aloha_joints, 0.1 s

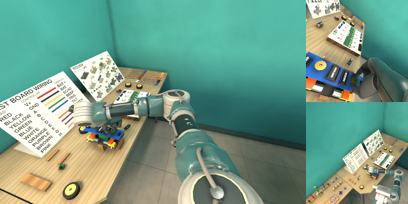R joints 72 54 -78 103 48 -112 122, 528 -311 877, -1 0 -100, 17 -99 0, 12, tips 15 28 124, 15 65 126, 7 45 62, -10 43 56, -22 42 51. Torso joints 645. Base. Head -53 37. Camera 105 -74 1381, 48 -64 -60, -80 -60 0
[1.252, 0.946, -1.364, 1.797, 0.844, -1.950, 2.133, 0.12, 0.015, 0.028, 0.124, 0.015, 0.065, 0.126, 0.007, 0.045, 0.062, -0.010, 0.043, 0.056, -0.022, 0.042, 0.051, 0.645, 0.000, 0.000, 0.000, -0.931, 0.638]

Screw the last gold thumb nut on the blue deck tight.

[1.256, 1.042, -1.381, 1.907, 0.784, -1.778, 1.885, 0.13, 0.015, 0.028, 0.124, 0.015, 0.066, 0.126, 0.007, 0.045, 0.062, -0.010, 0.043, 0.056, -0.021, 0.042, 0.051, 0.645, 0.000, 0.000, 0.000, -0.928, 0.639]
